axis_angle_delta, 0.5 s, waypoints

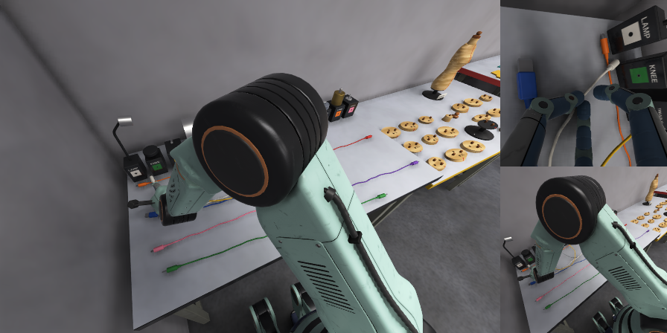R 509 327 22, 70 29 -65, 63 -68 38, 10, tips 0 -8 147, 20 11 147, -8 5 147. Base. Camera 53 181 593, 62 -24 -75, -37 -93 0

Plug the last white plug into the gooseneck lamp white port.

position: 0.3 0.0 1.1; gripper: 1.0; thumb: 0.0 0.0 0.0; index: 0.0 0.0 0.0; middle: 0.1 0.0 0.0
base: 0.0 0.0 0.0
